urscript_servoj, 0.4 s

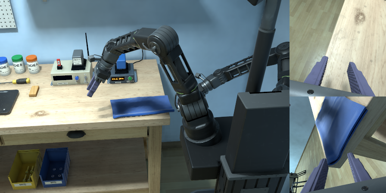R joints 22 64 45 116 6 22 -49, 355 191 28, -25 86 -45, 66 -19 -73, 44. L joints 1 0 -41 107 -54 50 82, 323 648 158, -5 52 -85, 100 9 0, 44. Torso joints 549. Camera -946 477 994, 82 -6 -57, -8 -100 -1
servoj([0.3903, 1.1237, 0.7894, 2.0205, 0.1128, 0.3847, -0.8493]) # right
rq_move(154) # right
servoj([0.0113, -0.0016, -0.7121, 1.8724, -0.9468, 0.8711, 1.4384]) # left
rq_move(153) # left
set_torso([0.549])

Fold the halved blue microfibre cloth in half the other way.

servoj([0.5315, 1.2601, 0.8129, 2.0087, 0.2009, 0.3919, -0.8288]) # right
servoj([0.0112, -0.0015, -0.7120, 1.8725, -0.9476, 0.8711, 1.4394]) # left
